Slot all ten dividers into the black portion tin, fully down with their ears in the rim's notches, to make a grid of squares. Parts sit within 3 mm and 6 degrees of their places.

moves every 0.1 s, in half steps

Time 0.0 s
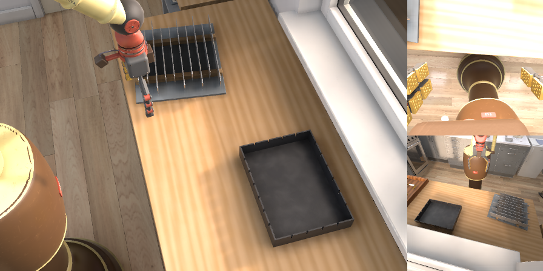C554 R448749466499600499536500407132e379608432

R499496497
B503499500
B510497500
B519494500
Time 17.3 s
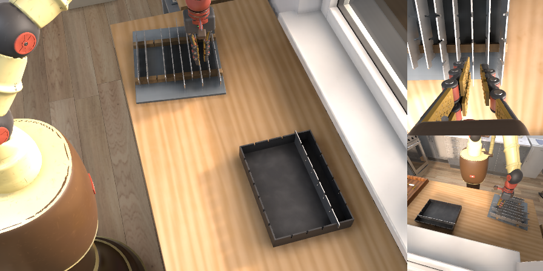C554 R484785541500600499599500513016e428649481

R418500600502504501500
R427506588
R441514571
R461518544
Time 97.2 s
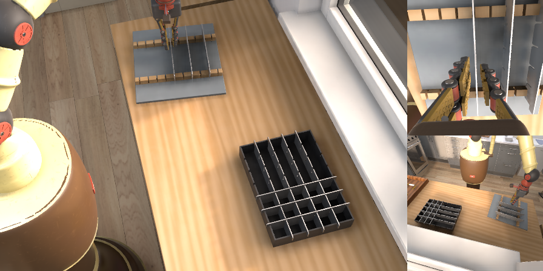C554 R460791562500600499599500511016e416653494

hold
hold
hold
Re509502510
R500496496
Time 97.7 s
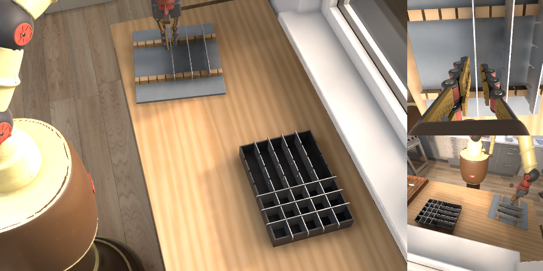C554 R460791562500600499599500511016e416653494

R501496494
hold
hold
hold
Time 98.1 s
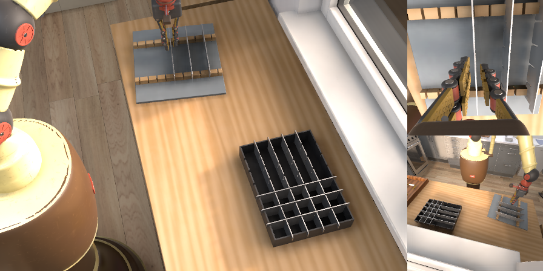C554 R460791562500600499599500511016e417652494

R498502499
R498510499
R499522497
R501526498
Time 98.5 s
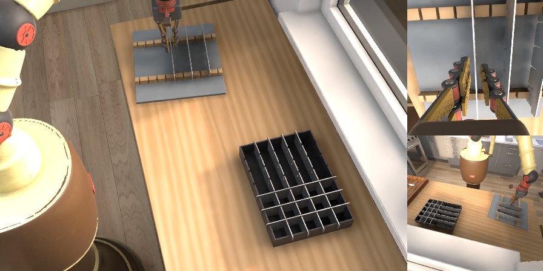C554 R460794562500600499599500511016e417654495

R502524496
R500516496
R497506497
hold
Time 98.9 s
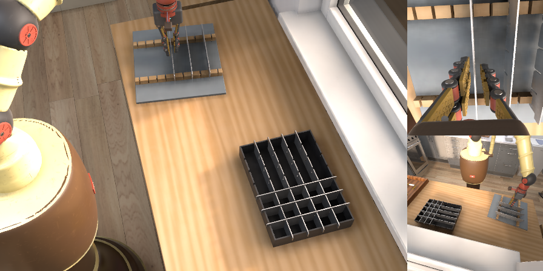C554 R461798562500600499599500511016e418657496

hold
R500496496502500501484
hold
hold
